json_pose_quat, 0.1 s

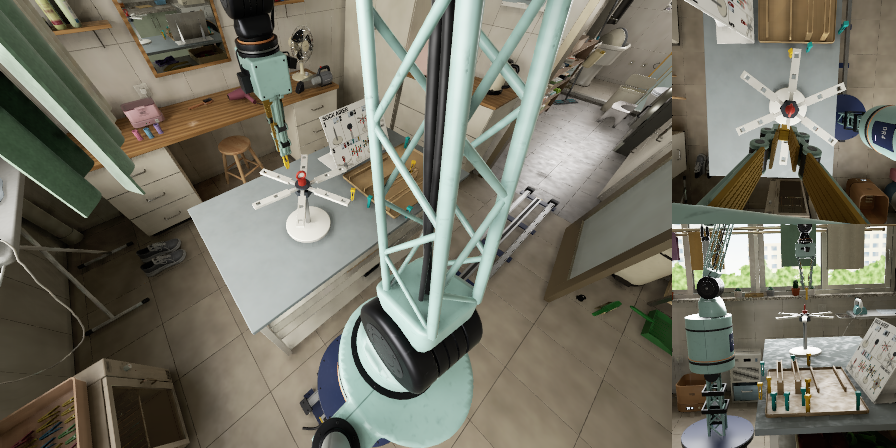R 616 -89 1249, 1 -4 -100, -99 12 -2, 19. Base. Camera 38 164 1643, 48 -38 -79, -62 -78 0
{"arm": {"position": [0.616, -0.089, 1.249], "rotation": [0.008, 0.663, -0.748, 0.018], "gripper": 0.019}, "base": [0.000, 0.000, 0.000]}

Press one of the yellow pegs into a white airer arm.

{"arm": {"position": [0.612, -0.046, 1.232], "rotation": [0.001, 0.666, -0.746, 0.004], "gripper": 0.000}}
